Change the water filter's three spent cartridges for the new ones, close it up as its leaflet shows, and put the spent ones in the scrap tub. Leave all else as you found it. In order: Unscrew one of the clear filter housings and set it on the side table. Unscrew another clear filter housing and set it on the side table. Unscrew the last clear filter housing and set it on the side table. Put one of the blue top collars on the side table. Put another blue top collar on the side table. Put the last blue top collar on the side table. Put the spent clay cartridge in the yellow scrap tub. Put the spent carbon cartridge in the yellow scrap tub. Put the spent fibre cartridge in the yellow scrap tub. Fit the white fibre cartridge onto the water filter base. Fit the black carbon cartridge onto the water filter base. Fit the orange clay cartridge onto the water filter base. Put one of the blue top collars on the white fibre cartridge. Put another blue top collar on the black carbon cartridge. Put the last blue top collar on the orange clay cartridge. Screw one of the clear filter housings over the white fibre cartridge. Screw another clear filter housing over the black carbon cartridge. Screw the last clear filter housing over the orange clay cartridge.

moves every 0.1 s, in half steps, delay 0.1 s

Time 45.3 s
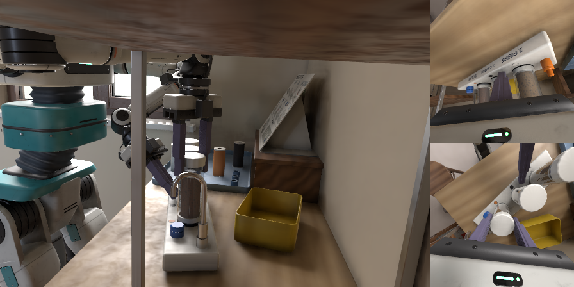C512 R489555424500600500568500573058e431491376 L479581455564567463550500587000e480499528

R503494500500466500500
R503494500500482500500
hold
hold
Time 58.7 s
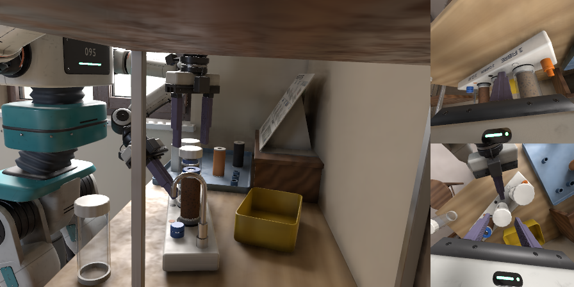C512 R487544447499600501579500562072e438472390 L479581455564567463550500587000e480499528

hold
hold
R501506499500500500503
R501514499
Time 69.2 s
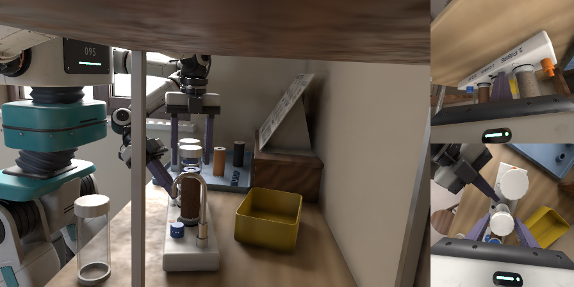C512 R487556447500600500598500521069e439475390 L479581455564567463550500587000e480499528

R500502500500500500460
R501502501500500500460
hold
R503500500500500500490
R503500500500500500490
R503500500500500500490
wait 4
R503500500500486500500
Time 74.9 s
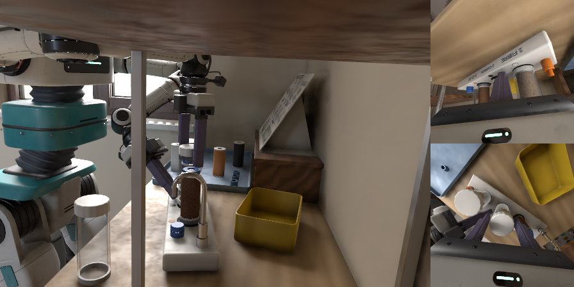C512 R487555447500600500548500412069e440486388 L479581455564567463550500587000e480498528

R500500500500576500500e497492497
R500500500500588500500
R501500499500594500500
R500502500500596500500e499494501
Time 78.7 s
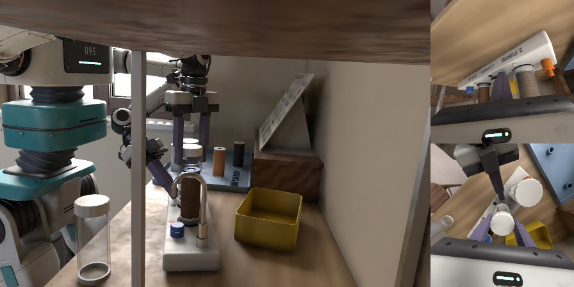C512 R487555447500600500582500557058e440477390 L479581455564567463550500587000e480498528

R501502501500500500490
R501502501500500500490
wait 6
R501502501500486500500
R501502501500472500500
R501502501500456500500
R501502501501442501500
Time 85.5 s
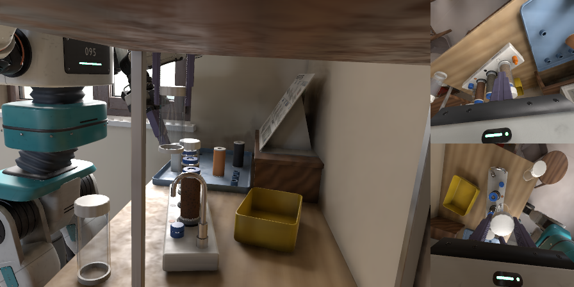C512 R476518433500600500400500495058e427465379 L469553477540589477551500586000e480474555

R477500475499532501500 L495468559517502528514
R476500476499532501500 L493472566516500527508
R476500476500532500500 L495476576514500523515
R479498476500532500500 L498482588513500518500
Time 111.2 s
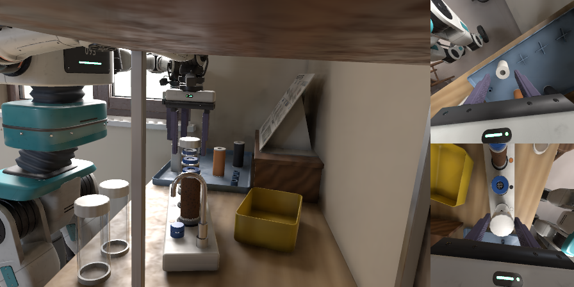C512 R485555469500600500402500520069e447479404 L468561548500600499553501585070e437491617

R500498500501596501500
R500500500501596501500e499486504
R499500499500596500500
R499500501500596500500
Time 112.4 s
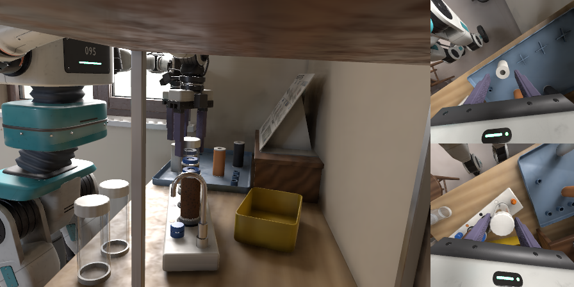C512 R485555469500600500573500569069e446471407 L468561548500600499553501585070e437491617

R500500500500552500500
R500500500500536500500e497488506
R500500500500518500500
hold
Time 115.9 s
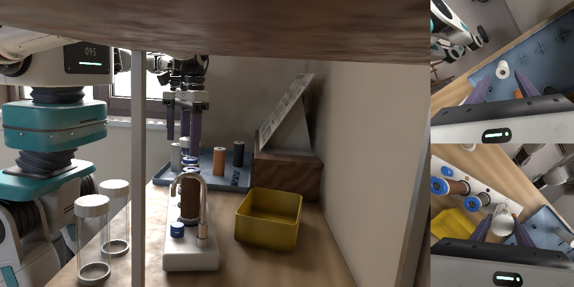C512 R485555469500600500449500586058e447476405 L468561548500600499553501585070e437491617

R501494501500406500500e501506499
R500494500500406500500
R500494500500408500500
R499494501500410500500e500504500
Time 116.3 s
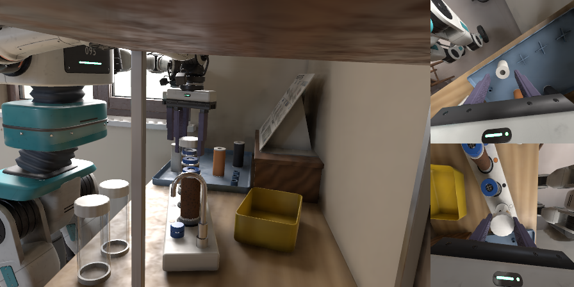C512 R485555469500600500405500532058e447479405 L468561548500600499553501585070e437491617

R499494501500420500500
R499494501500434500500
R499494501500450500500
R500500500500464500500
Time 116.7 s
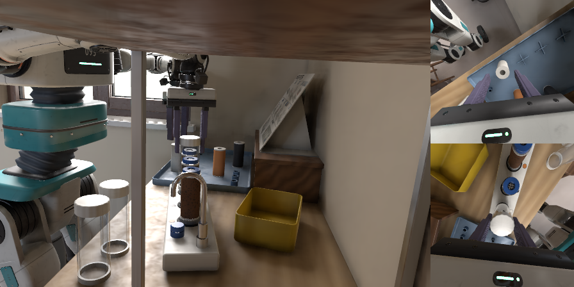C512 R485554469500600500403500477058e447480404 L468561548500600499553500585070e437491617

R501500499500482500500
R499500499500494500500
hold
hold
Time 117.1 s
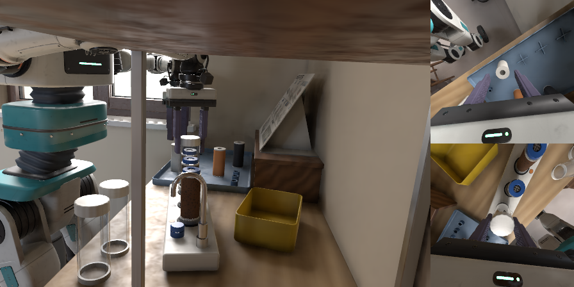C512 R485554469501600500406500465058e447481404 L468561548500600499553501585070e437491617

R500490500
R500478500
R501464501e497476503
R501452501
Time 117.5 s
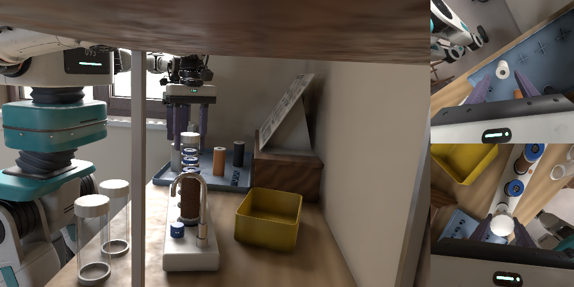C512 R485551469500600500406500465058e447480404 L468561548500600499553501585070e437491617

R499446501
R497444500
R500444500
R501446499
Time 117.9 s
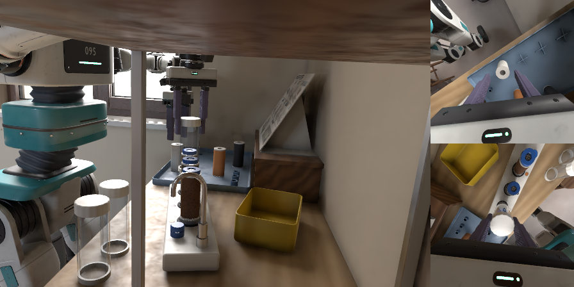C512 R485539469501600500406500465058e446474405 L468561548500600499553501585070e437491617

R499448499
R500446500e493470507
R501444499
R501444499
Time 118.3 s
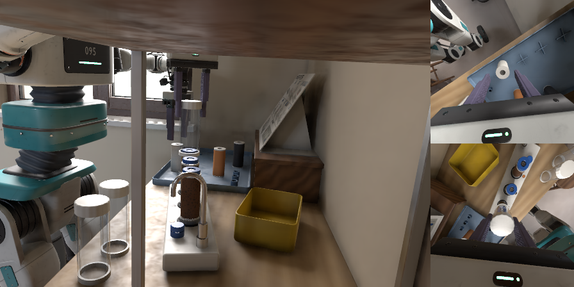C512 R485527469500600500406500465058e445468406 L468561548500600499553501585070e437491617

R499454499500502500500
R497466494500506500500
R493480490500512500500
R487492484500518500500
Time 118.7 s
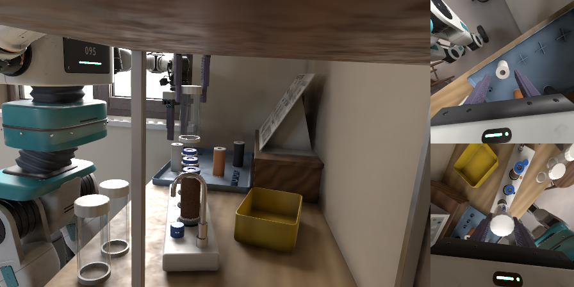C512 R485518468501600500405500468058e443464407 L468561548500600499553501585070e437491617

R482498479500522500500e486490477
R479500473499528501500
R477500469499532501500
R477498469501534501500
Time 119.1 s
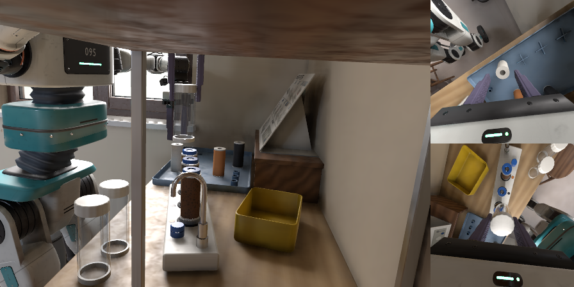C512 R481518463500600499401500486058e441462402 L468561548500600499553501585070e437492617

R477498469501534501500
R477498469500532500500
R477498469499532501500
R476500470499534501500e476488470
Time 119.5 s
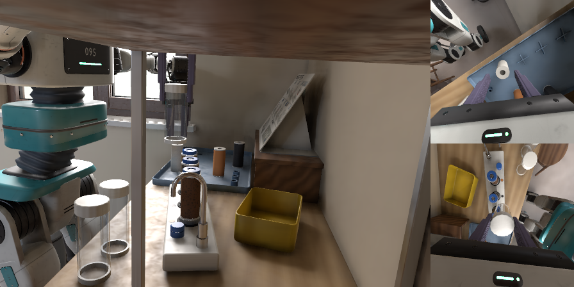C512 R475518456501600500401501512058e436462394 L468561548500600499553501585070e437492617

R476500470500534500500
R476498470500534500500
R476498470500534500500
R476500470499534501500
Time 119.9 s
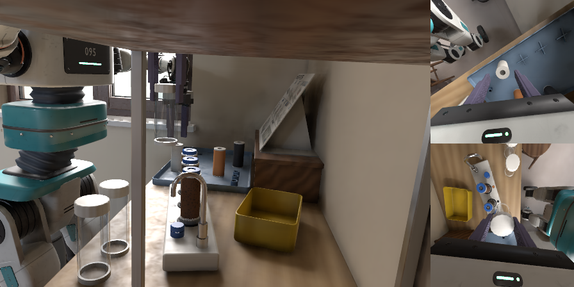C512 R470518450500600500407501537058e431460387 L468561548500600499553501585070e437491617

R477500469500532503500
R479500470501532501500
R479500470500534500500
R477500469499534501500e470490476
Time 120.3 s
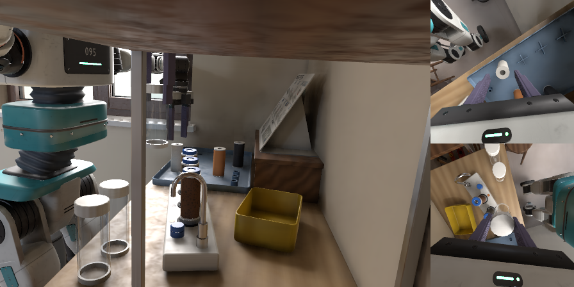C512 R465518443500600500420500560058e426460381 L468561548500600499553501585070e437491617

R477500469499534501500
R479500470500532500500
R477500469500532500500
R477500469500532500500
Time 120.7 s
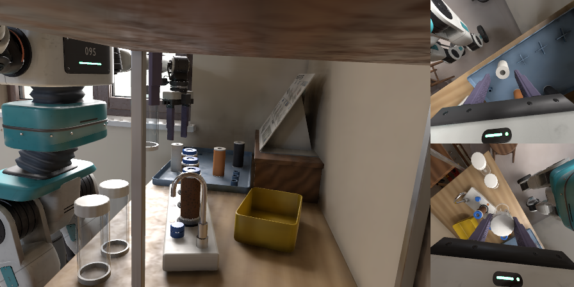C512 R460518436500600500437500578058e419459375 L468561548500600499553501585070e437491617

R479506473500530500500
R483518477499526501500
R486532480499520501500
R489546486500514500500
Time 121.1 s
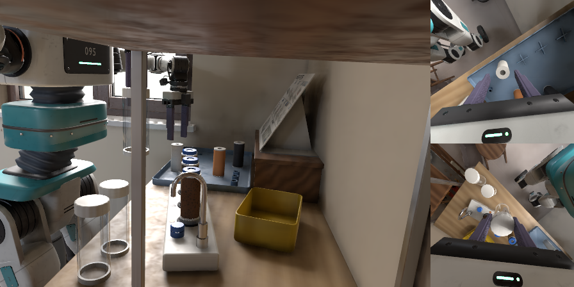C512 R456521431500600499456500590058e413460370 L468561548500600499553501585070e437491617

R493566490500508500500e494522486
R497584494500504500500
R500592497
R500594500
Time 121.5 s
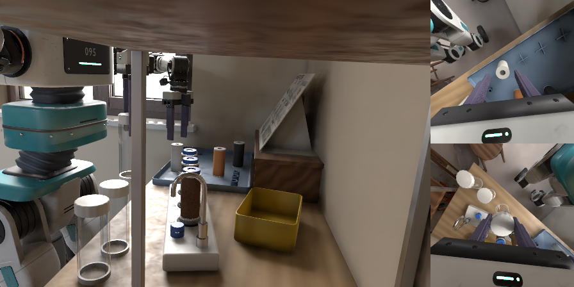C512 R455537429500600499461500592058e412465367 L468561548500600499553501585070e437491617

R499594501e516536496
R499590501
R500576500
R501562501
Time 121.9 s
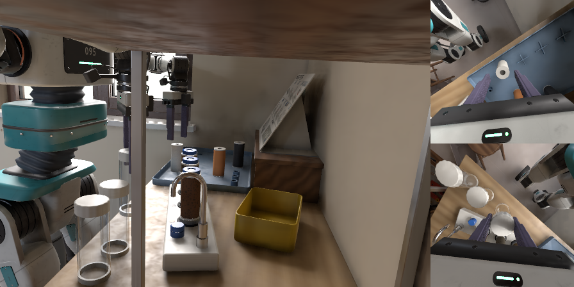C512 R454557429500600500461500592058e416474366 L468561548500600499553501585070e437491617

R500542503
R499526501
R500514500
R500510500
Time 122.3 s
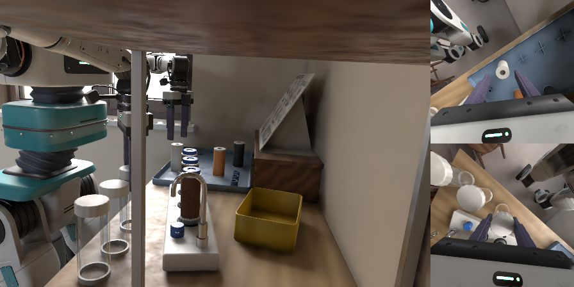C512 R454565429500600500461500592058e418479366 L468561548500600499553501585070e437491617

hold
hold
hold
R500500500500502500514
hold
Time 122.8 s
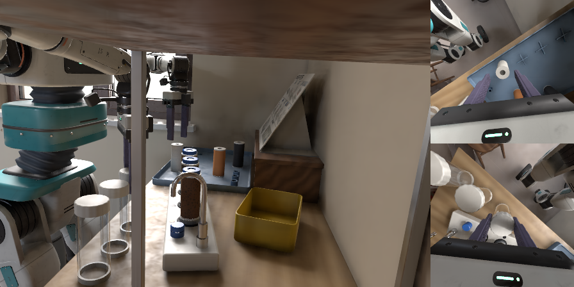C512 R454567429500600500461500592058e418480366 L468561548500600499553501585070e437491617

hold
R500500500
Re500494503
Le501496499
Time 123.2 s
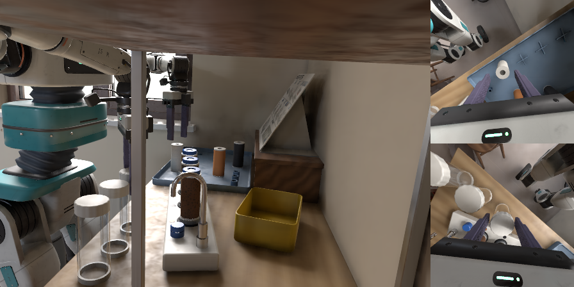C512 R455567429500600500461500592072e418480366 L468561548500600499553501585070e437491617

hold
hold
hold
hold
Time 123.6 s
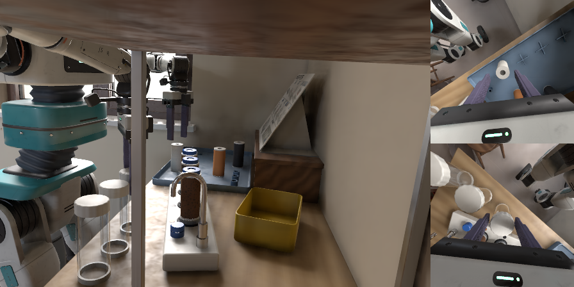C512 R454567429500600500461500592072e419478367 L468561548500600499553501585070e437491617

R499490499
R499478499
R501462499
R503448500
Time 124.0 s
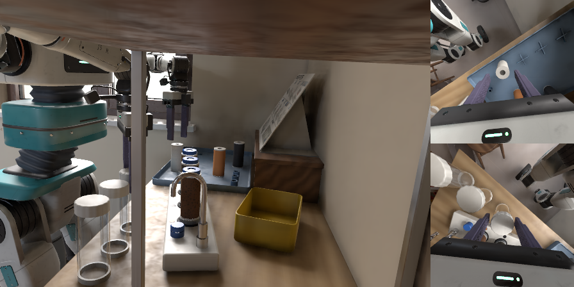C512 R454565429500600500461500592072e418477366 L468561548500600499553501585070e437491617

R503436500
R503430503
R509440514500502500500
R516454524501504501500
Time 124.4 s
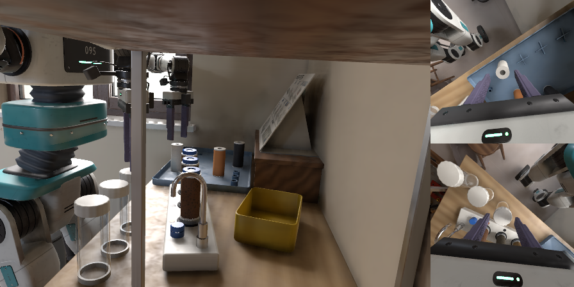C512 R455551429500600500461500592072e415472366 L468561548500600499553501585070e437491617

R526470537500508503500
R534484548499510501496
R547492561500514500500e554482556
R555496569501516499492
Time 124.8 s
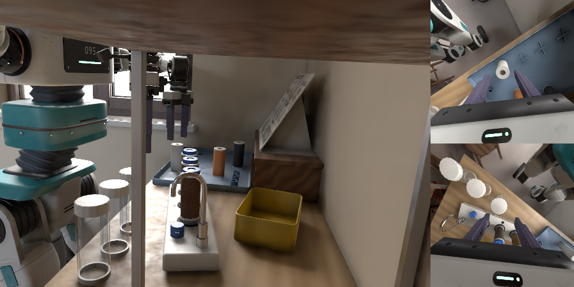C512 R460544437499600499466500594072e422468373 L468561548500600499553500585070e437491617

R557498573501516499500
R555500578500518500495
R554502576499518499500
R553502572500516497496e541498575
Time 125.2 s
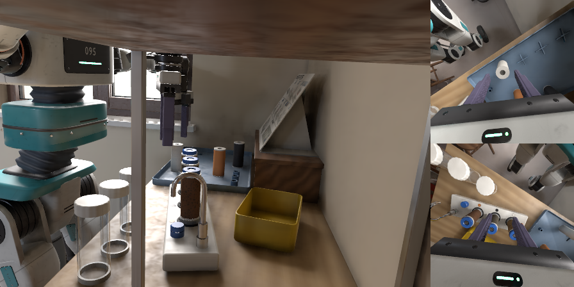C512 R472543453499600500479500598059e435466389 L468561548500600500553500585070e437491617

R546500562501514499500
R538502549501510499500
R528512534501506499500
R520520520501506499500
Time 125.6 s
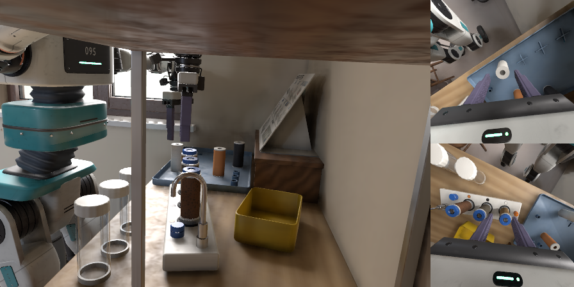C512 R482544466499600499489500599055e443467404 L468561548500600499553500585070e437491617

R510522507
R503520503500500497503
hold
hold
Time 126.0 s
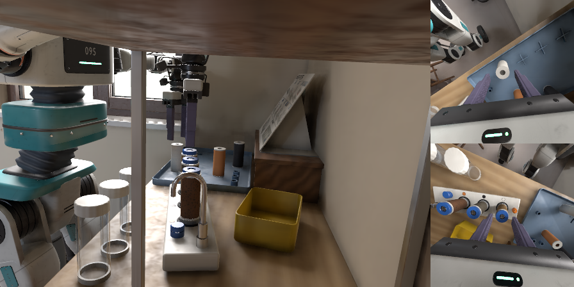C512 R485548469499600500492500600055e445470407 L468561548500600499553500585070e437491617

hold
R500500500500500500496
hold
hold
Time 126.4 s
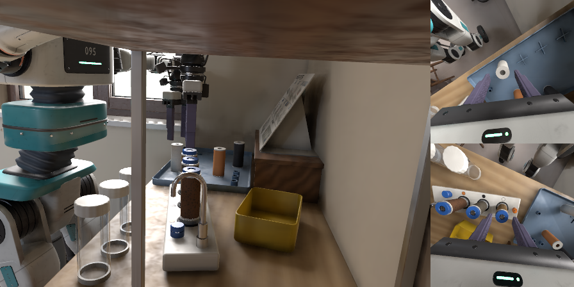C512 R485548469500600500491500600058e445470407 L468561548500600499553501585070e437491617

R501506499500500500506
R501514499
R503522497
R501524499e501506501
